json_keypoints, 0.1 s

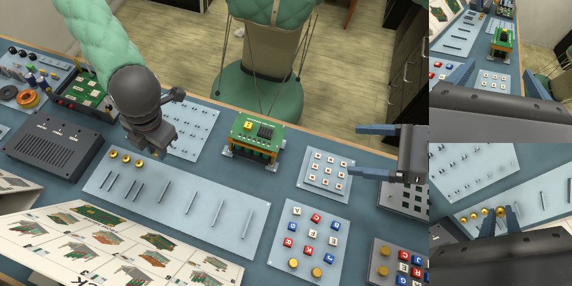R 866 -39 86, 0 1 -100, 19 98 1, 21. L 727 373 137, 0 -91 -41, -100 0 0, 96. Base. Camera 1134 222 698, -47 -21 -86, -38 93 -1
{"right": {"points": [865.4, -39.9, 206.1, 861.6, -59.2, 86.0, 869.5, -19.2, 86.2]}, "left": {"points": [727.0, 482.6, 185.5, 669.2, 372.7, 136.6, 785.6, 373.0, 137.0]}, "base": [0.0, 0.0, 0.000]}

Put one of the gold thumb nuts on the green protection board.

{"right": {"points": [850.8, -19.3, 227.7, 849.9, -36.0, 107.6, 851.5, -1.5, 107.8]}, "left": {"points": [727.1, 482.6, 185.4, 669.3, 372.7, 136.5, 785.7, 373.0, 136.8]}}
